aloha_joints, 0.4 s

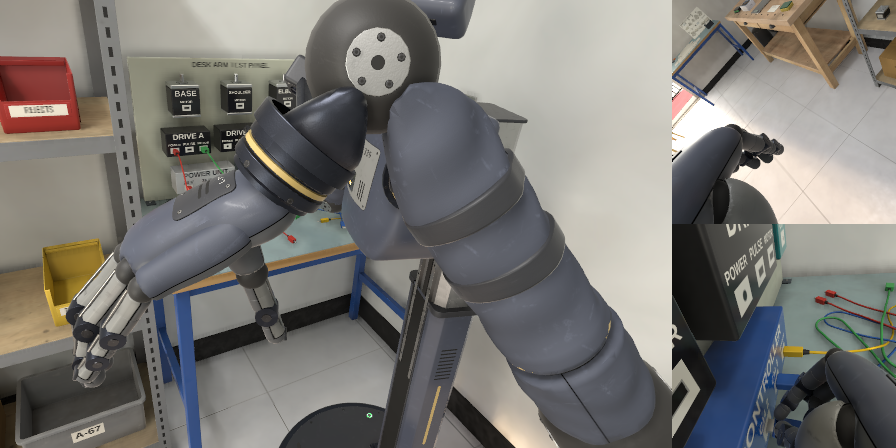R joints -4 29 43 88 -30 -98 134, 211 -749 77, 11 -66 -75, -99 -16 0, 0, tips 10 43 121, 16 57 124, 7 45 63, -10 43 55, -22 42 50. L joints 4 83 44 112 88 -102 17, 386 475 440, 0 0 -100, -100 0 0, 96, tips 15 12 123, 21 -106 124, 4 -106 125, -13 -107 122, -28 -104 102. Torso joints 755. Base. Camera 360 731 666, -24 -86 -46, -97 22 9
[0.063, 1.442, 0.770, 1.949, 1.538, -1.780, 0.294, 1.00, 0.015, 0.012, 0.123, 0.021, -0.106, 0.124, 0.004, -0.106, 0.125, -0.013, -0.107, 0.122, -0.028, -0.104, 0.102, -0.076, 0.505, 0.752, 1.534, -0.516, -1.719, 2.343, 0.00, 0.010, 0.043, 0.121, 0.016, 0.057, 0.124, 0.007, 0.045, 0.063, -0.010, 0.043, 0.055, -0.022, 0.042, 0.050, 0.755, 0.000, 0.000, 0.000]

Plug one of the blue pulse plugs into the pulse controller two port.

[0.060, 1.461, 0.759, 1.953, 1.547, -1.765, 0.309, 1.00, 0.015, 0.012, 0.123, 0.021, -0.106, 0.124, 0.004, -0.106, 0.125, -0.013, -0.107, 0.122, -0.028, -0.104, 0.102, 0.000, 0.533, 0.732, 1.429, -0.543, -1.730, 2.387, 0.00, 0.020, 0.070, 0.106, 0.023, 0.025, 0.105, 0.007, 0.046, 0.063, -0.011, 0.043, 0.055, -0.022, 0.042, 0.051, 0.754, 0.000, 0.000, 0.000]
